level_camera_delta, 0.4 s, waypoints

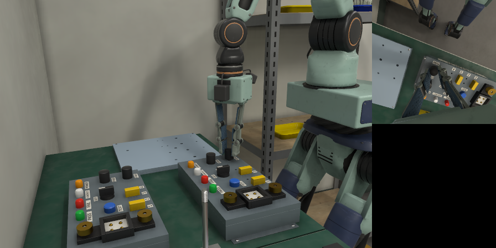R 102 280 751, 0 100 0, 83 0 -56, 23. Base. Camera 348, -1 28 96, 100 3 0

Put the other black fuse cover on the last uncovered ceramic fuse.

R500503501500599500477 B500500500
